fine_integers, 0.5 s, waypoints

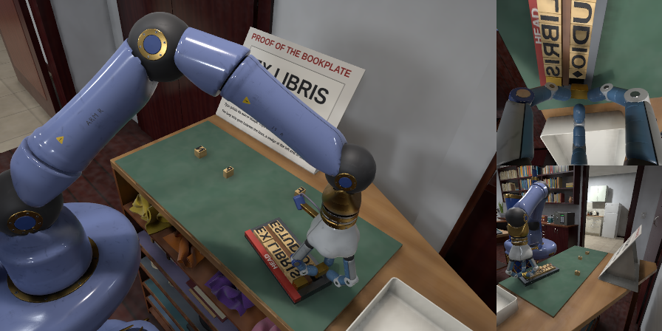R 450 -337 54, 0 -2 -100, 83 -56 1, 22, tips 0 -22 133, 18 12 133, -13 7 130. Base. Camera 55 -555 642, 51 59 -62, 77 -64 4
45045,-33686,5392,27564,14705,-159,2249,0,-2198,13276,1773,1167,13266,-1261,723,13003,0,0,0

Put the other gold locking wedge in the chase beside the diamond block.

44504,-33310,4297,27277,14669,-325,782,0,-1808,13065,1392,655,12959,-1253,712,13009,9,0,-1
